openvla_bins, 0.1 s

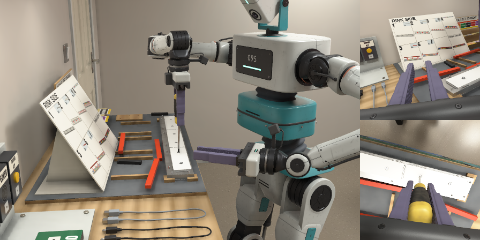R -2 1 1349, 1 96 28, 18 27 -94, 29. L 54 90 1116, -94 -8 33, 34 -27 90, 24. Base. Camera 531, -1 -96 -28

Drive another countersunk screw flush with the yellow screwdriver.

128 128 127 128 164 139 37 128 128 128 128 128 128 48 128 128 128
